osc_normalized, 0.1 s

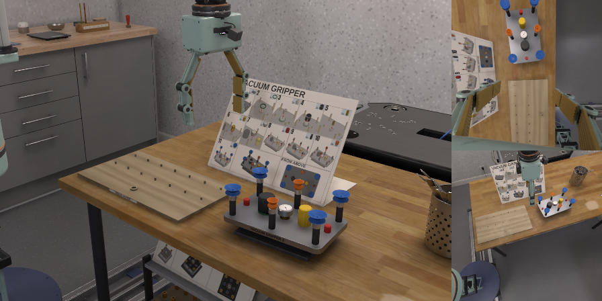R 720 366 264, 2 1 -100, -17 -98 -1, 143. Base. Camera 1532 -523 650, -61 70 -37, 75 66 0

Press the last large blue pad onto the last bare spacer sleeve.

[-0.043, -0.026, 0.029, 0.000, 0.000, 0.000, -0.70, 0.000, 0.000, 0.000]
